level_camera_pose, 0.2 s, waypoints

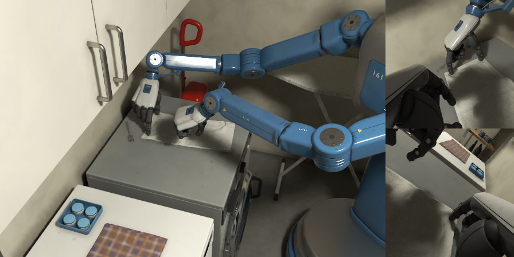R -183 1175 1463, 1 100 -1, -30 -1 -95, 87, tips 15 -8 176, 30 139 178, 9 62 104, -14 58 93, -30 55 83. L -7 1103 1306, 8 97 24, 98 -3 -21, 19, tips 21 -38 177, 30 -96 178, 0 -61 105, -17 -57 94, -31 -56 85. Camera 2044, 0 64 77, 100 0 0
R454794616501600499470499405087t500500500i500500500m500500500r500500500l500500500 L498776577508597524598497479019t500500500i500500500m500500500r500500500l500500500

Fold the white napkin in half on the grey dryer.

R454794616501600499470500405089t500499500i500503500 L498776577508597524598497479020i498500500m499499501l501500500
